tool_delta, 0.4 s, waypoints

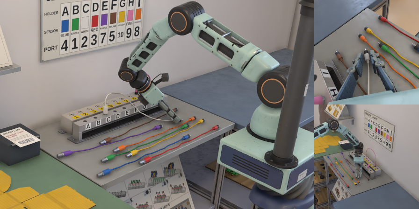R 142 830 1846, 66 71 24, 34 0 -94, 22. Base. Camera 855, 4 39 92, 100 -9 0

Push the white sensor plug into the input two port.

R499500502500500500500 B500500500
